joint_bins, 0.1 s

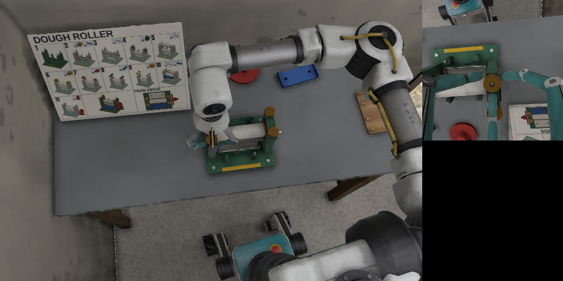R joints 90 11 -87 96 -92 93 -141, 416 110 176, 0 0 -100, 70 72 0, 38, tips 0 -26 199, 22 13 199, -21 12 199. Torso joints 376. Base. Camera 93 207 1179, 30 -9 -95, -29 -96 0

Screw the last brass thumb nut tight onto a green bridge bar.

128 128 128 128 128 128 129 38 128 129 128 127 128 128 129 128 128 128 128 128 128
